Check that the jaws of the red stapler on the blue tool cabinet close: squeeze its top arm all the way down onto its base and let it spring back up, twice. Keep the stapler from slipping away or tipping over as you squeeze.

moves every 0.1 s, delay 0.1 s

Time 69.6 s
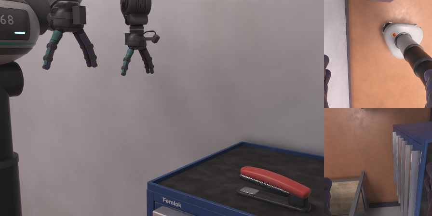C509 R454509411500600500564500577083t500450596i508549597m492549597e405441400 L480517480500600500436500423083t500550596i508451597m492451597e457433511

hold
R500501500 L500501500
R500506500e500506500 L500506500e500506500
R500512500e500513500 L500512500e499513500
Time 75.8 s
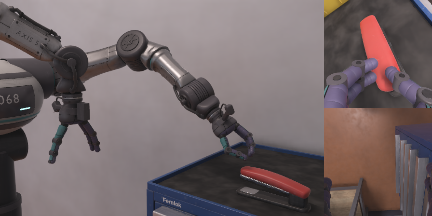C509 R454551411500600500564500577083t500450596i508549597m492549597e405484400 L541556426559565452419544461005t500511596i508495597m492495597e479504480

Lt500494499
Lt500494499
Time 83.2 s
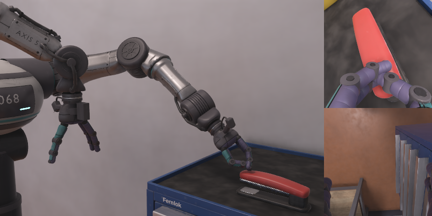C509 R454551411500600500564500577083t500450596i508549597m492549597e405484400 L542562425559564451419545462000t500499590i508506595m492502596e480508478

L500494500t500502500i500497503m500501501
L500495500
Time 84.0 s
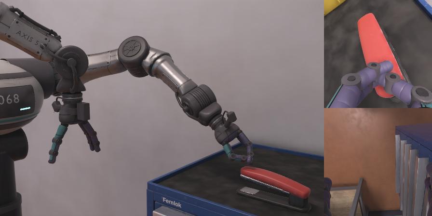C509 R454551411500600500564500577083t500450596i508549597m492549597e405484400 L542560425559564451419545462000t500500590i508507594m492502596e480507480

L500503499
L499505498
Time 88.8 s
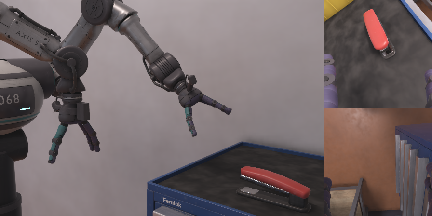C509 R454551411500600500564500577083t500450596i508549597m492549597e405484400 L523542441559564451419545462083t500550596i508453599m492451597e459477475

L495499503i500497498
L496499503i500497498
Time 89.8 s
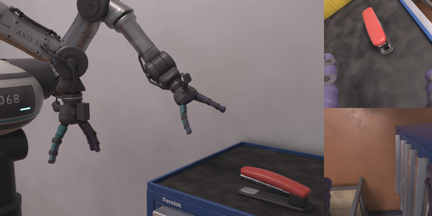C509 R454551411500600500564500577083t500450596i508549597m492549597e405484400 L521541442559564451419545462083t500550596i508454599m492451597e457475475

Li500497498
Li500497498
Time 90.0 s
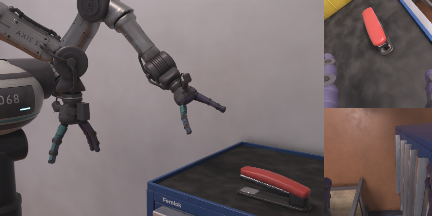C509 R454551411500600500564500577083t500450596i508549597m492549597e405484400 L521541442559564451419545462083t500550596i508454599m492451597e457475475

Li500497498
Li500496497
Li500496497
Li500496497
Li500497498
Li500497498
Li500497498
Li500497498
Li500496497
Li500496497
Li500496497
Li500497498
Li500497498
Li500497498
Li500497498
Li500496497
Li500496497
Li500496497
Li500497498
Li500497498
Li500497498
Li500497498
Li500496497
Li500496497
Li500496497
Li500497498
Li500497498
Li500497498
Li500497498
Li500496498
hold
hold
hold
hold
hold
hold
Li500497498
Li500497498
Li500497498
Li500497498
Li500496498
hold
hold
hold
hold
hold
hold
Li500497498
Li500497498
Li500497498
Li500497498
Li500497498
Li500496498
hold
hold
hold
hold
hold
hold
Li500497498
Li500497498
Li500497498
Li500497498
Li500496498
hold
hold
hold
hold
hold
hold
Li500497498
Li500497498
Li500497498
Li500497498
Li500497498
Li500496498
hold
hold
hold
hold
hold
hold
Li500497498
Li500497498
Li500497498
Li500497498
Li500496498
hold
hold
hold
hold
hold
hold
Li500497498
Li500497498
Li500497498
Li500497498
Li500497498
Li500496498
hold
hold
hold
hold
hold
hold
Li500497498
Li500497498
Li500497498
Li500497498
Li500496498
hold
hold
hold
hold
hold
hold
Li500497498
Li500497498
Li500497498
Li500497498
Li500497498
Li500496498
hold
hold
hold
hold
hold
hold
Li500497498
Li500497498
Li500497498
Li500497498
Li500496498
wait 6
Li500497498
Li500497498
Li500497498
Li500497498
Li500497498
done
